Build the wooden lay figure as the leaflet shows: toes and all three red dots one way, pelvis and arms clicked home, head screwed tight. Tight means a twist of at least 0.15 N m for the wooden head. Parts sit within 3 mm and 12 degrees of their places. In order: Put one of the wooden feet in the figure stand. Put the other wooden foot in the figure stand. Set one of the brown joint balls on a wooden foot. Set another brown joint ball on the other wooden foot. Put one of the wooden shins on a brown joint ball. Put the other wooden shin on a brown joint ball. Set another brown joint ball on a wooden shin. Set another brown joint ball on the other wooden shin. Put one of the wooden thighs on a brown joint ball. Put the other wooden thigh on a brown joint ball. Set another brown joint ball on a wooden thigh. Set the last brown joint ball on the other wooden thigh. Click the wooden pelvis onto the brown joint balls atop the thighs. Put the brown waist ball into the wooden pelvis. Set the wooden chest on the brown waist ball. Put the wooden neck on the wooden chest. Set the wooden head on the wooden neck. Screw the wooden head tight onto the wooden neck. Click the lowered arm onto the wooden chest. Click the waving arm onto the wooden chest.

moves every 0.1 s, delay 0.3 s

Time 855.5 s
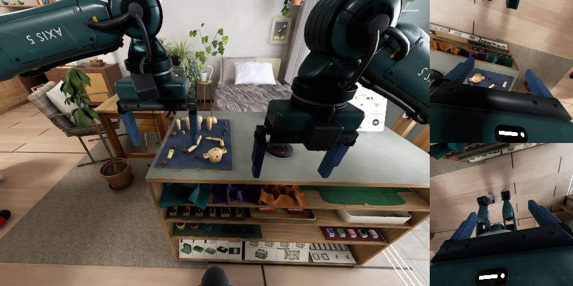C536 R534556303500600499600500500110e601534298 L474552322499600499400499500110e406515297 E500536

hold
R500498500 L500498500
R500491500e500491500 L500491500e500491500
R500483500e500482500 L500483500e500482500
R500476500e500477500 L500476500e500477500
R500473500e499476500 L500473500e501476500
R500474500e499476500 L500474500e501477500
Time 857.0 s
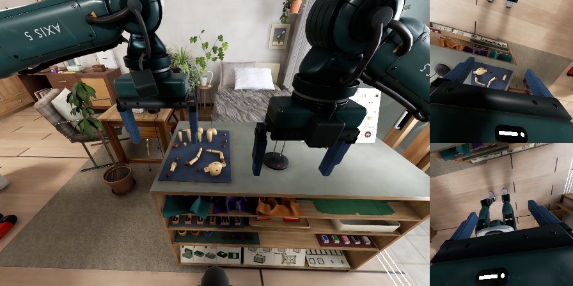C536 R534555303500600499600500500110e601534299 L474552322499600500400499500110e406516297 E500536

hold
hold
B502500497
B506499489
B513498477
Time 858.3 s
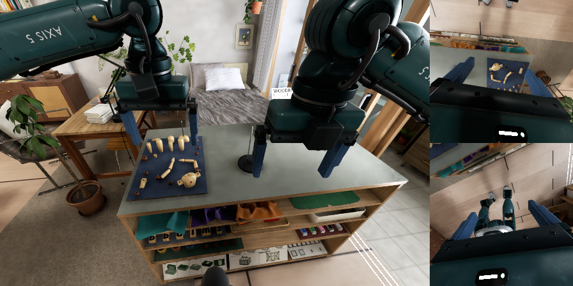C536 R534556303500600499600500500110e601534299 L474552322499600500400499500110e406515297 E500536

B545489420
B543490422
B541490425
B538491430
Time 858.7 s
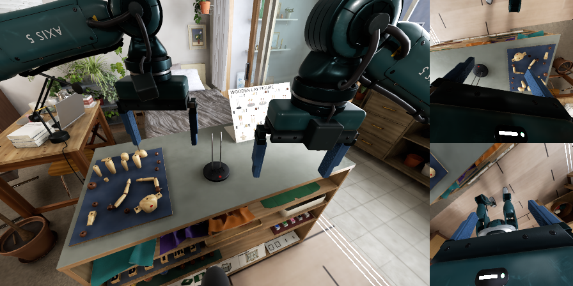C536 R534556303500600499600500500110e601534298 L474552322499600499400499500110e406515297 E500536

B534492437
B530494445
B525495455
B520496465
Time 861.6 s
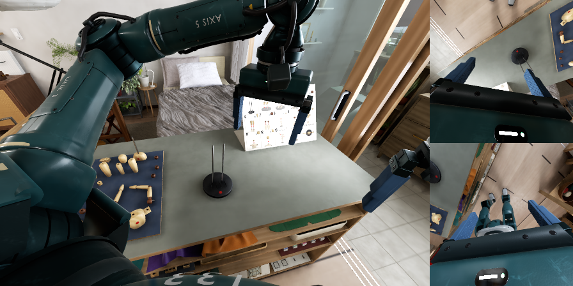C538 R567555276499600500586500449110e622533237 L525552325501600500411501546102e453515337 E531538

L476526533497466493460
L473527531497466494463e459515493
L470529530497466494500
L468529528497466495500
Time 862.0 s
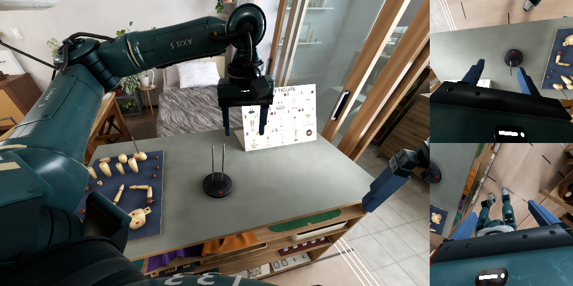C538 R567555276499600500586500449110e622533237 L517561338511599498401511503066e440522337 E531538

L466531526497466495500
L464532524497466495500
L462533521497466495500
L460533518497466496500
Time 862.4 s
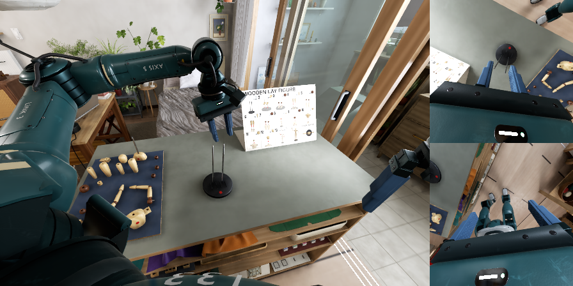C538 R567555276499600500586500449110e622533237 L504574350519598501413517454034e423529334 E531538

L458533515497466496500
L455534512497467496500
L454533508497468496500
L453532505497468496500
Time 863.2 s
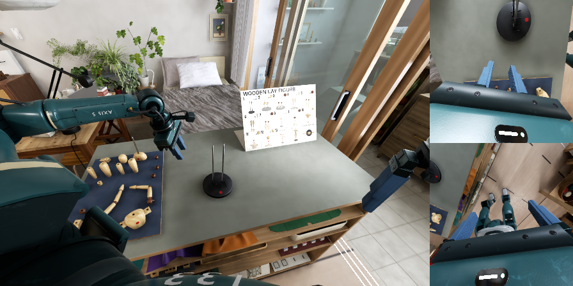C538 R567555276499600500586500449110e622533237 L469602362524596515493517402034e395541313 E531538

Re500500500 L450525488500471497500e481502461
L450524484500471497500e483501458
L451522481500472497500e486499459
L451520477500473497500
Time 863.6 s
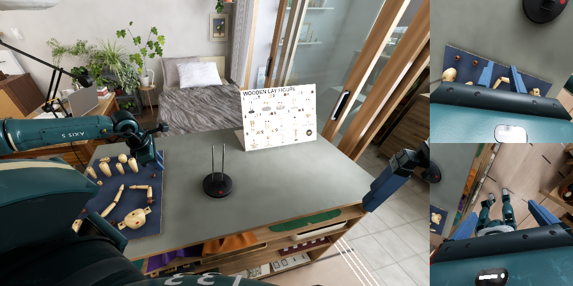C538 R567555276499600499586500449110e622533237 L448614359520595523537514408034e385541299 E531538

L451517474500473497500
L451513471501473497500e492497452
L453511469502474497500e495499449
L455508466502475496500e499499445
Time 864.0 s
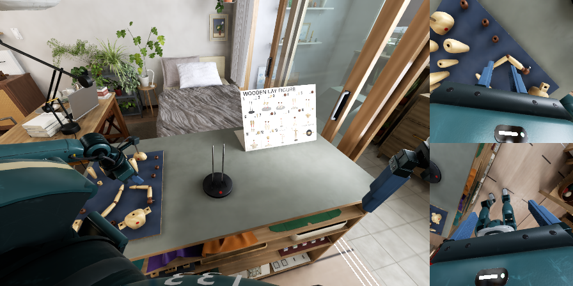C538 R567555276499600500586500449110e622533237 L427624350514594530572511431034e379542281 E531538

L456505463502475496500e503497443
L459501460502476496500e507488447
L462498459503476496500e510474458
L464496459503477496500e512466468
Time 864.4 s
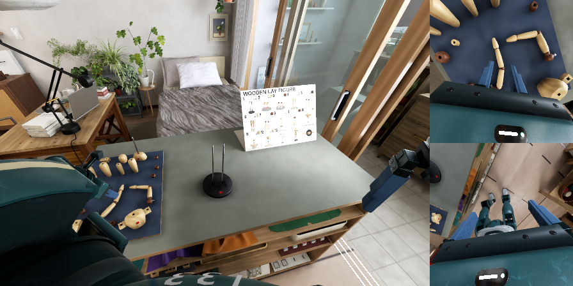C538 R567555276499600499586500449110e622533237 L407628336506593536593508464034e377541259 E531538

L469497463503480496500e512466477
L479504477502485497500e506481491
L488512491501491498500e500499502
L495510499e498504504
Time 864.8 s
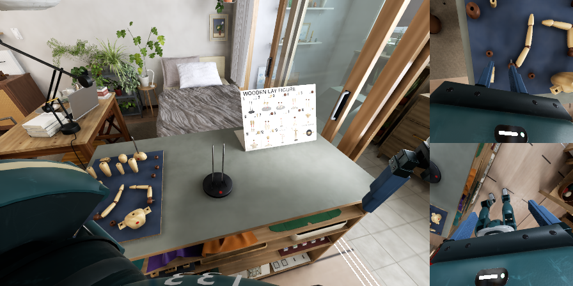C538 R567555276499600499586500449110e622533237 L391627319498591541600503498034e381531241 E531538

Le499502502
L500500500500500500500
hold
L500501501
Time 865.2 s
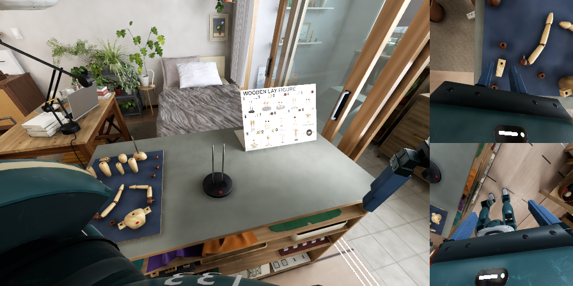C538 R567555276499600500586500449110e622533237 L387630315496591542600500510034e382527239 E531538

L500506503e498504506
L501511505500499500500e496507509
L501513506e495510510
L500514507e495512508
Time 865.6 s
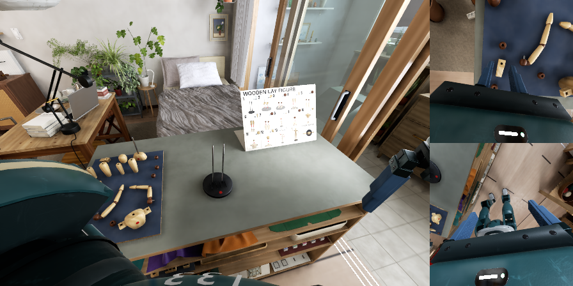C538 R567555276499600500586500449110e622533237 L387630315496591542600500510034e382528239 E531538

L500513506
L500512505
L500507503
hold
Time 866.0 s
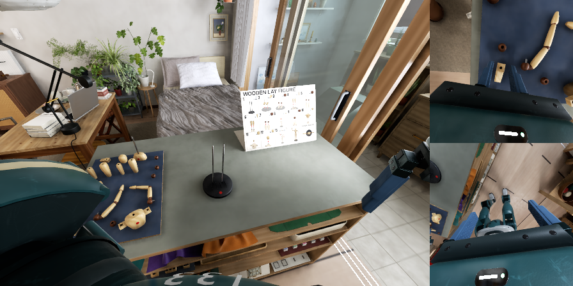C538 R567555276499600500586500449110e622533237 L387637318496591542599500510034e380532243 E531538

hold
L500499500500500500482
hold
hold
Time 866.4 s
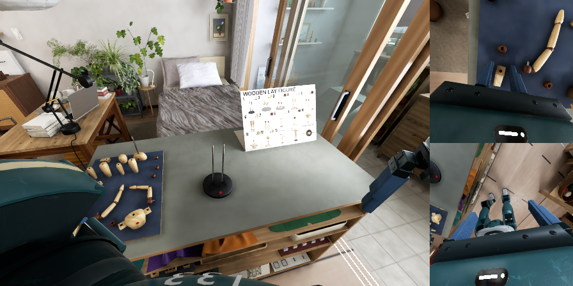C538 R567555276499600499586500449110e622533237 L387639319496591542599500511034e379536244 E531538

hold
hold
hold
L500489500
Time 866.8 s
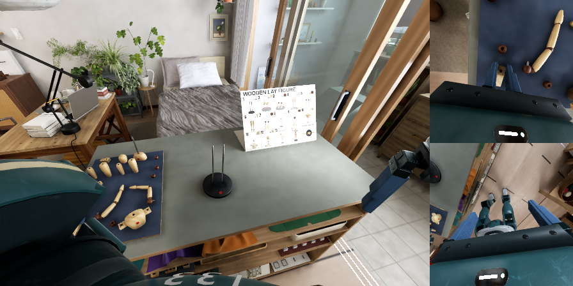C538 R567555276499600500586500449110e622533237 L387639319496591542599500511018e379535244 E531538

L501479503e502478506
L510479517499499499500e498477520
L520483534498498498500e495492533
L527486543497497498500e494504538
L530487544497497498500e495509538
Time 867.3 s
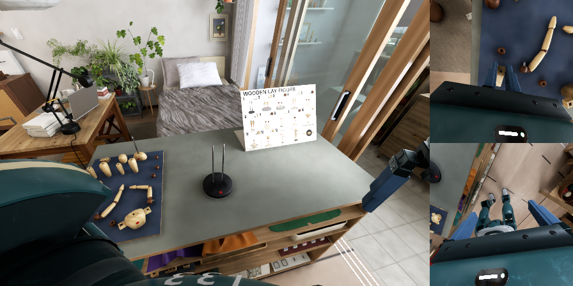C538 R567555276499600500586500449110e622532237 L387633320495591542599500511018e380530245 E531538

L533483542498498498500e497510536
L535480540498498498500e499510535
L537477537498498498500e501510535
L538476534498498498500e503511535
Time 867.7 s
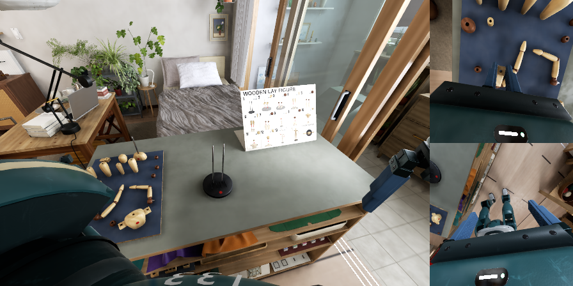C538 R567555276499600500586500449110e622533237 L399627338497593538599497515018e377530260 E531538

L539474530498499499500e504509534
L541472527498499499500e507510536
L542471525498499499500e510510538
L543472521
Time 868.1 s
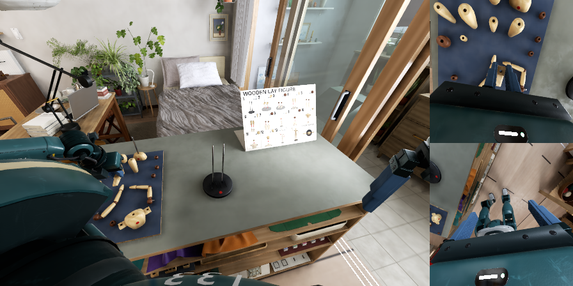C538 R567555276499600500586500449110e622533237 L414617353498594535598495517018e378534274 E531538

L545470518499500500500
L545471515499499501500
L546472513
L548473510499499501500
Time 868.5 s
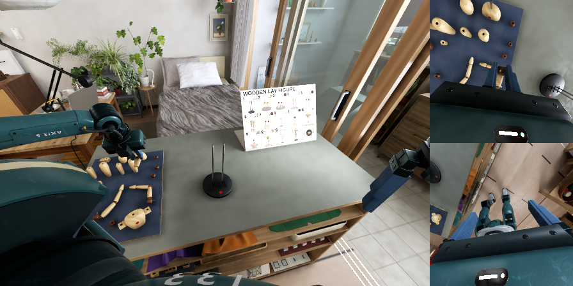C538 R567555276499600499586500449110e622533237 L432604363499595532598495518018e381538290 E531538

L549474506500499502500
L551475503
L552477501502499502500e536499539
Re501499498 L552480498502499502500e540494537
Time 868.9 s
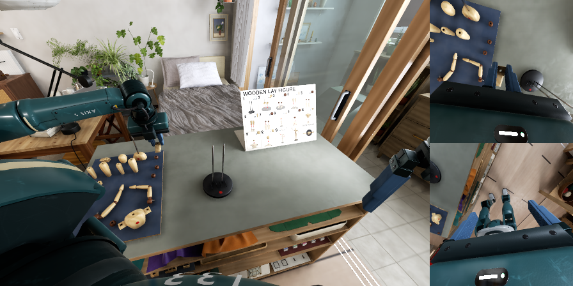C538 R567555276499600500586500449110e622533237 L452592368496595531598497520018e390541307 E531538

L553484495502499502500e541492533
L554486492502499501500
L554489489503499501500
L553492486504499500500
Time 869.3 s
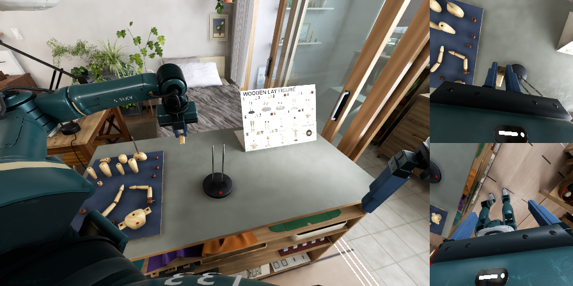C538 R567555276499600500586500449110e622532236 L474583368493594533598500521018e405540324 E531538

L549494483503499500500
L544495483503499500500
L531502487502499500500
L518508492
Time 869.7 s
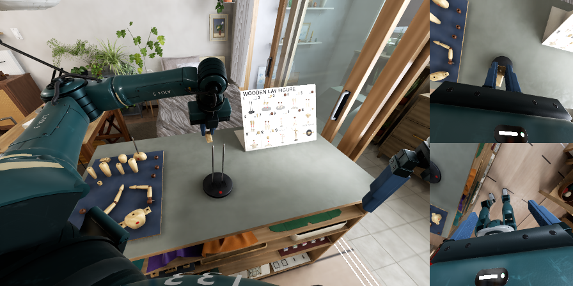C538 R567555276499600500586500449110e622532236 L497579362491592537597501523018e425538335 E531538

L507508497501500499500
L502503499
L500500500500500500500
hold
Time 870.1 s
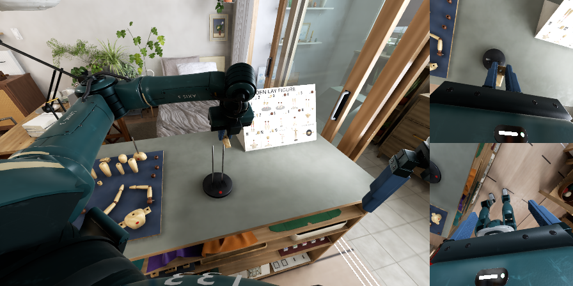C538 R567555276499600500586500449110e622532236 L508580358490591540597500524018e439539340 E531538

hold
hold
L499501501
L499503503
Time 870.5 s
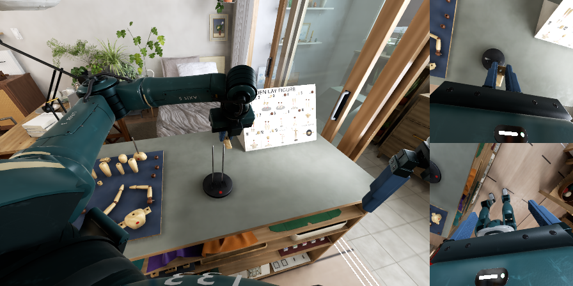C538 R567555276499600500586500449110e622532236 L508580358490591540597500524018e439539340 E531538

L499504504
L499503504
L499503504
L499504504
L499504504
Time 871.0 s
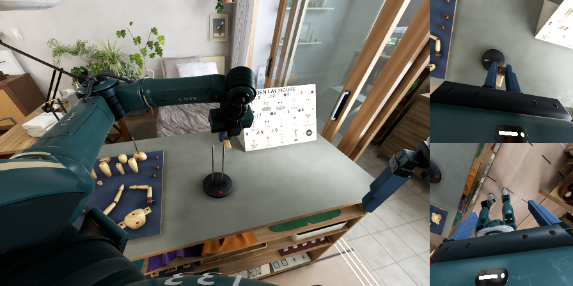C538 R567555276499600500586500449110e622532236 L508581359490591540597500524018e439539340 E531538

L499503504
L499503504
L499504504
L499504503
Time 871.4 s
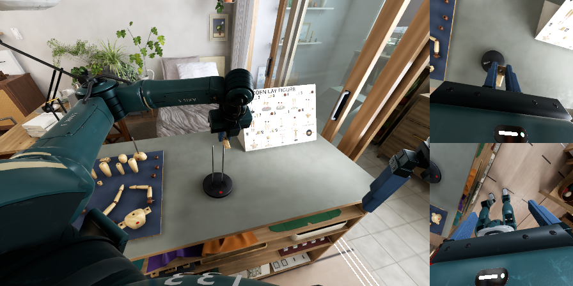C538 R567555276499600500586500449110e622532236 L508583361490591540597500524018e438540339 E531538

L499504502
L500504501
L500505500
L500505500499501500500
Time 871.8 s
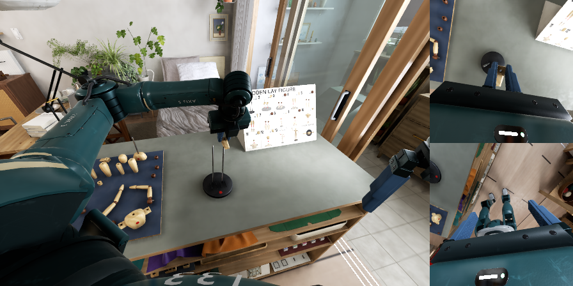C538 R567555276499600500586500449110e622532236 L507584362490591540597500524018e438541339 E531538

L500506500
L500506500500500500500
L500505500
L500503500
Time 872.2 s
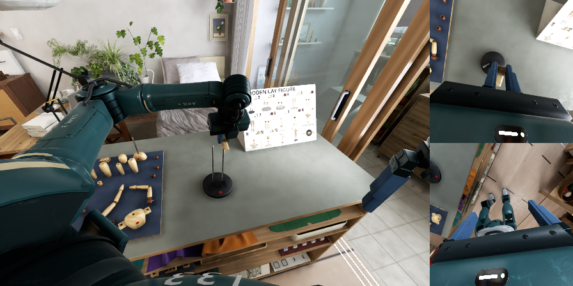C538 R567555276499600500586500449110e622532236 L507586362491591539597500523018e437542339 E531538

hold
hold
hold
L500509500502500500500
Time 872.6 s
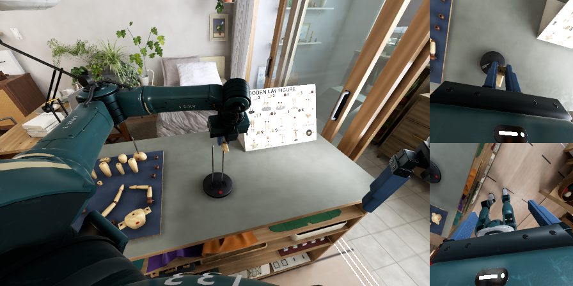C538 R567555276499600500586500449110e622532236 L507588362490591540597500523018e437542339 E531538

L500518500505500501500
L500527500510500503500e505507501
L501531500515500504500e510510501
Re500502501 L501532499517500504500
L500533499516500503497
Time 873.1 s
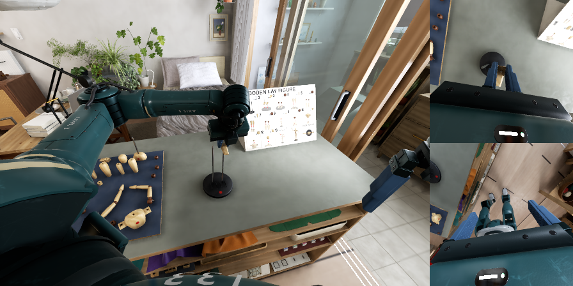C538 R567555276499600500586500449110e622532236 L507592362490590543597500523018e437544339 E531538

L500536499512500503500
L500537500508500502500e512516499
L500541500502500501500
L500541500498500499500
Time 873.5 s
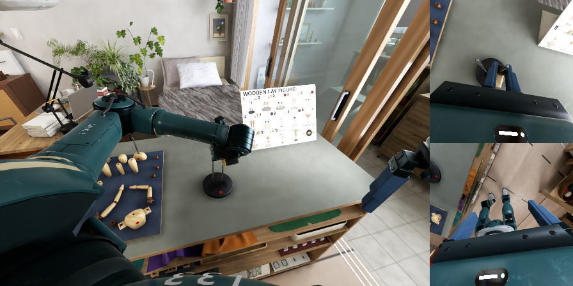C538 R567555276499600499586500449110e622533237 L507605362485577562597500523018e442550340 E531538

L500540500
L500536499
L500528499
L500519500
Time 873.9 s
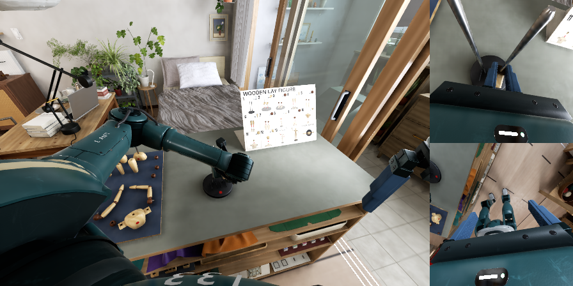C538 R567555276499600500586500449110e622533237 L507622362484574566597500524018e446558339 E531538

L500510500
L500503500500500500507
hold
hold
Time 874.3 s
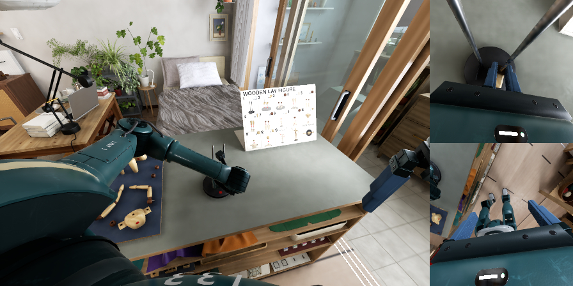C538 R567555276499600500586500449110e622533237 L507634362484574565597500524018e448564337 E531538

hold
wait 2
L502491493
L504482485
L506472476e505491503
